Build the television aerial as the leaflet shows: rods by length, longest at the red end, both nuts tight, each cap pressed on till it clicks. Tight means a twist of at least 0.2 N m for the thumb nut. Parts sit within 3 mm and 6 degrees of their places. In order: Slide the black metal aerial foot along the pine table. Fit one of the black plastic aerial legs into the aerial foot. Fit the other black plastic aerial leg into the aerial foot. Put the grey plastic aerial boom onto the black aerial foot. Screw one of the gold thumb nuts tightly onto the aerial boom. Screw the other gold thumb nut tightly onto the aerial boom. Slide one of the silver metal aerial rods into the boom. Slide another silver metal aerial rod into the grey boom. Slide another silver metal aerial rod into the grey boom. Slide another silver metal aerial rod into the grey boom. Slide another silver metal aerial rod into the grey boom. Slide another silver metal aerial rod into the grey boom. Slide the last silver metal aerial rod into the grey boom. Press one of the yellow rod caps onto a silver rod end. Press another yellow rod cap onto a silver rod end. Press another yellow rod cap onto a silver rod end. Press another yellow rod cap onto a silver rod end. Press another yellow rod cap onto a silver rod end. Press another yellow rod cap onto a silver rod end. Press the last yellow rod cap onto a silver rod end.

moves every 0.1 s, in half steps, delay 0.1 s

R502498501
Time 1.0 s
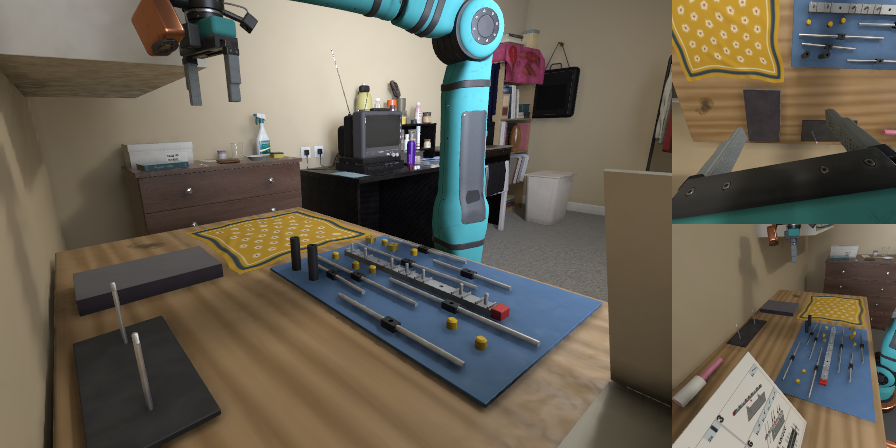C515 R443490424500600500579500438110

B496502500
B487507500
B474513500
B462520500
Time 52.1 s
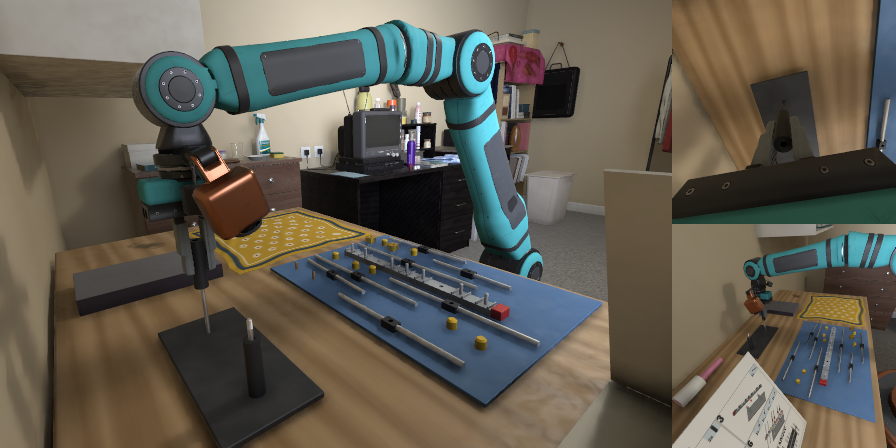C515 R449549368500600499579500562018

R502512501
R501512502
R501512502
R501514502
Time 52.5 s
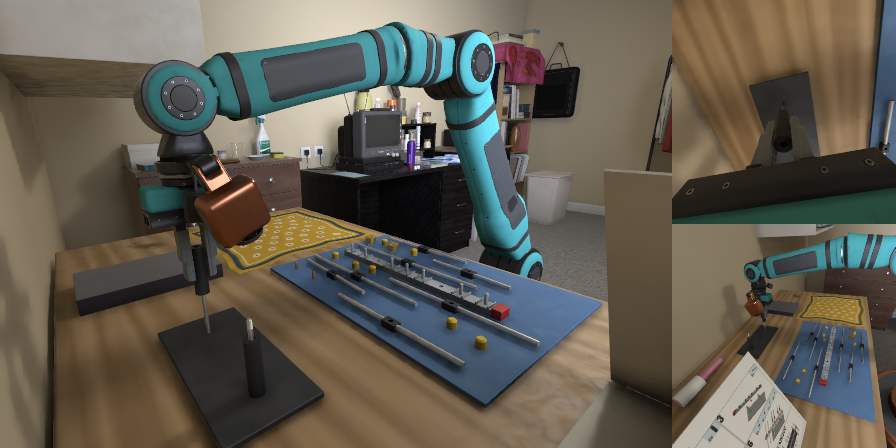C515 R449551368500600500579500562018

R501514502
R501514502
R501514502
R501514502
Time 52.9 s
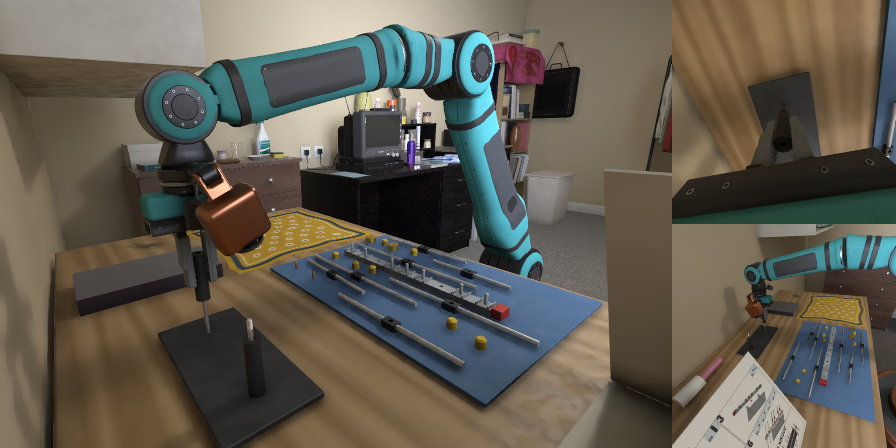C515 R449553368500600500579500562018

R501514502
R501514502
R501514502
R501514502
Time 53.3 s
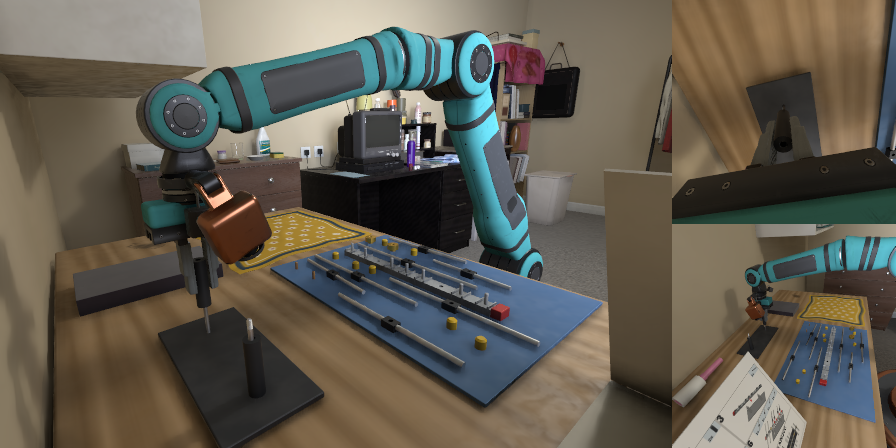C515 R449556368500600500579500562018

R501514502
R501514502
R501514502
R501514502
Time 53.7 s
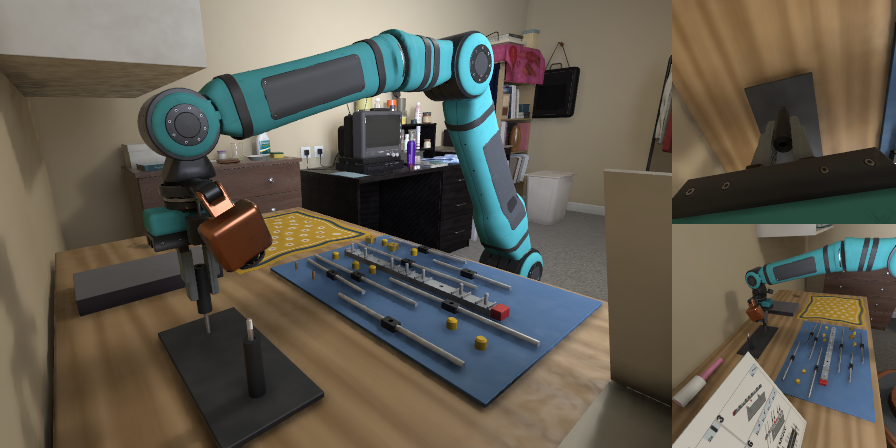C515 R449558368500600500579500562018

R501514502
R501514502
R501516502
R501516502
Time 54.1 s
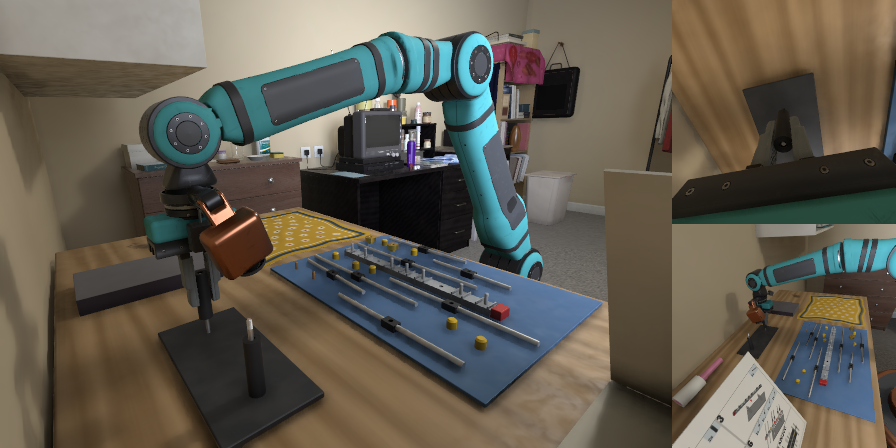C515 R449561368500600500579500562018

R501516502
R501514502
R501514502
R501514502
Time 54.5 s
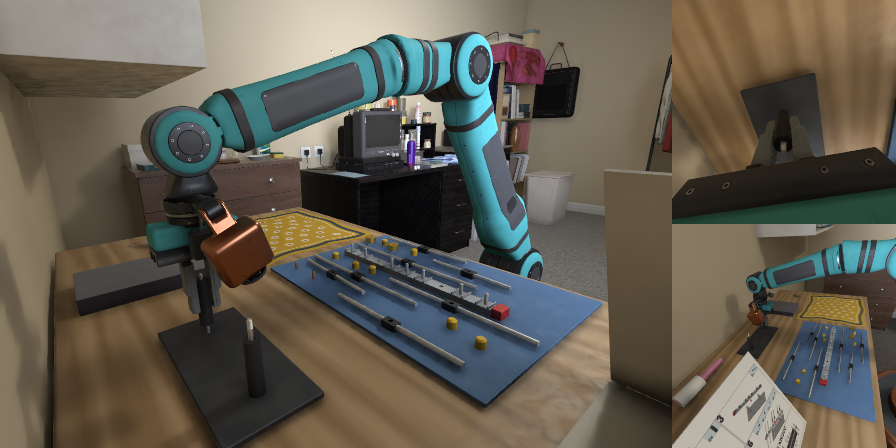C515 R449563368500600500579500562018

R501516502
R501516502
R501516502
R501514502
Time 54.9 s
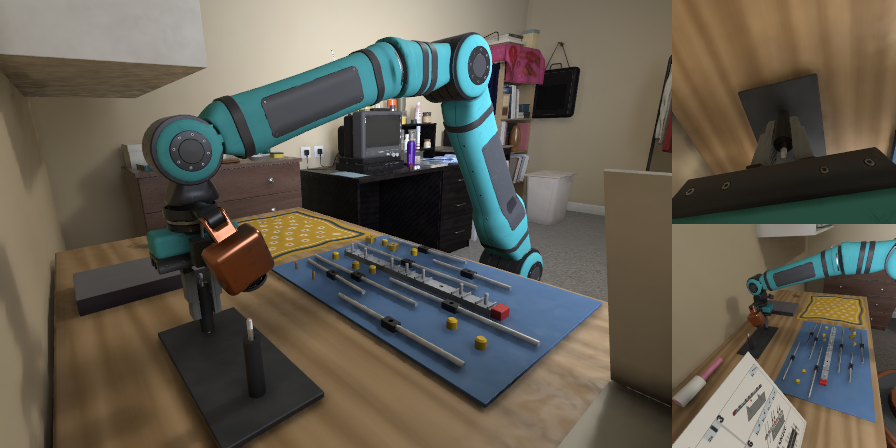C515 R449566368500600500579500562018

R501512502
hold
hold
R502498499
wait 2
R501498502
hold
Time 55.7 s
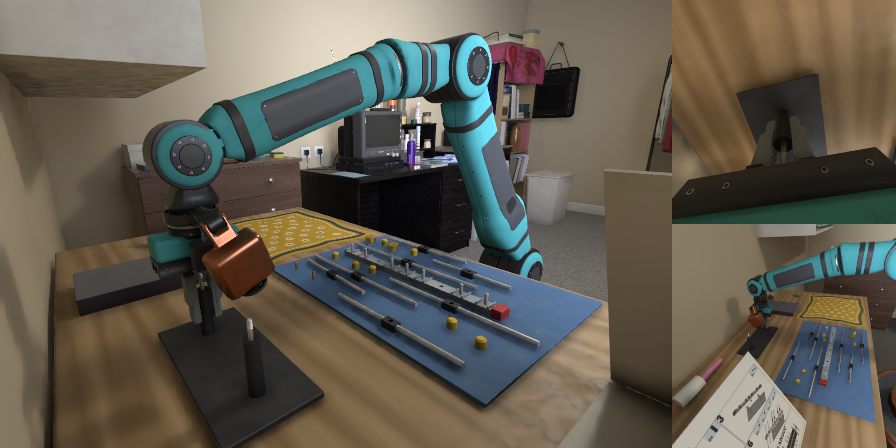C515 R449567368500600500579500562018

hold
R501498502500500500522
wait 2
R502498499
hold
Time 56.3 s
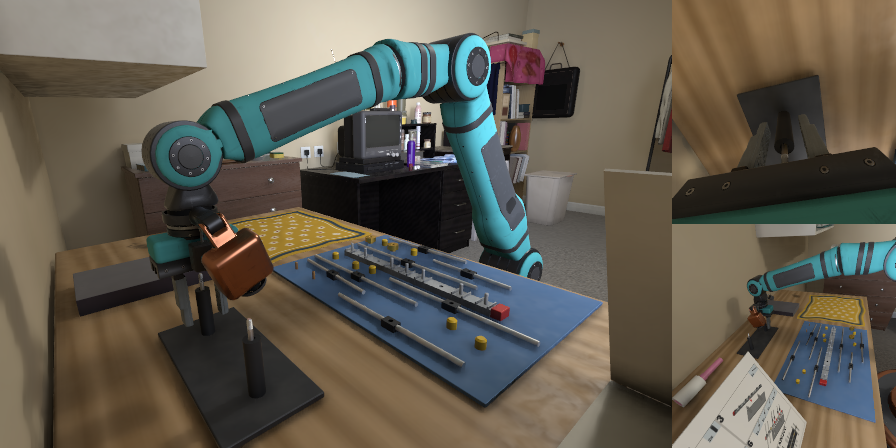C515 R449567368500600500579500562040

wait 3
R502486499
R502474499
R502448499
R502422499
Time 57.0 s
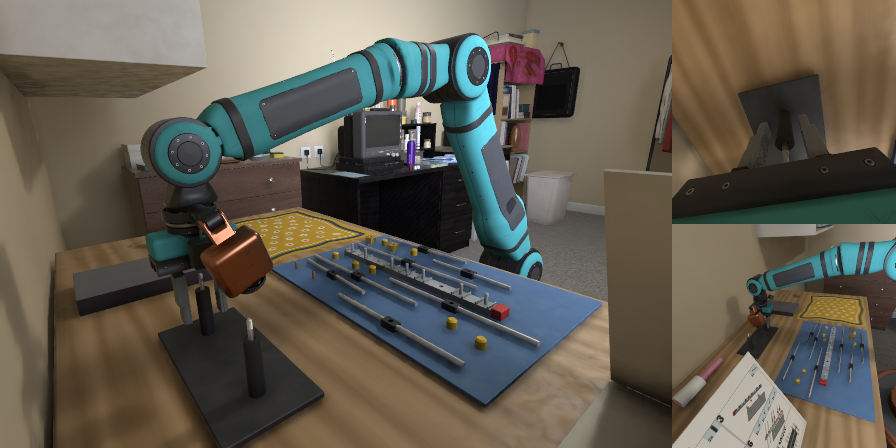C515 R449565368500600500579500562040

R502394499499502502500
R504374499
R518368499
R537372498500502500500
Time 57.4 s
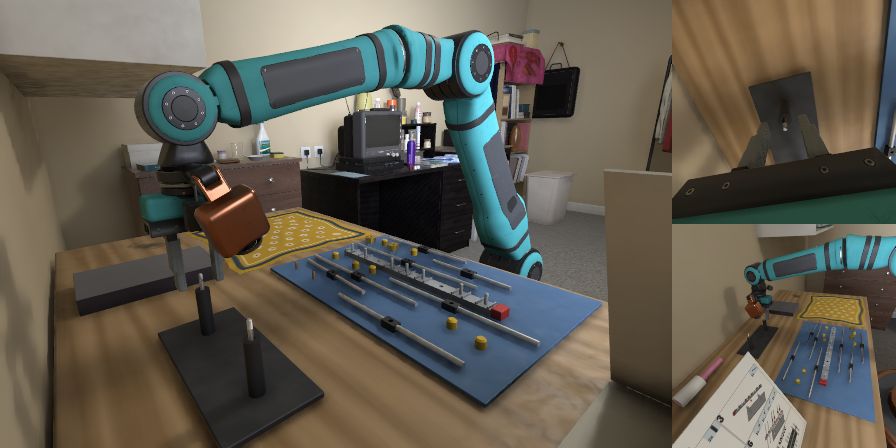C515 R449551368499600500579501561040

R562396500
R579424501
R575452502
R561470502
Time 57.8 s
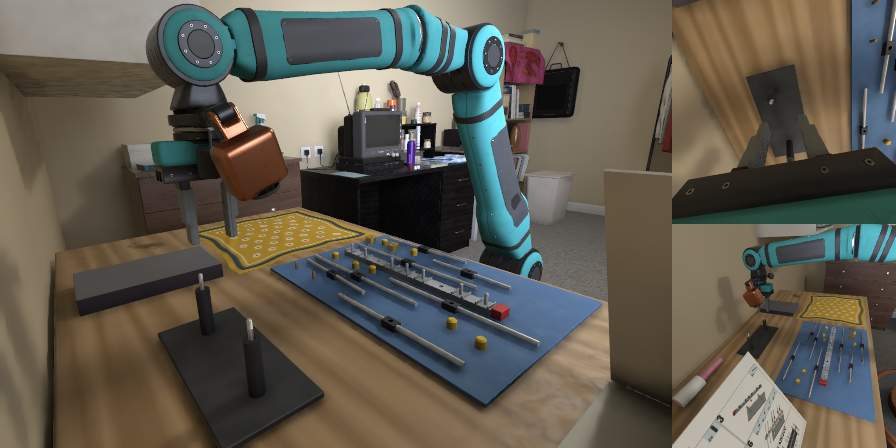C515 R457536367499600500579501561040

R538484502
hold
hold
hold
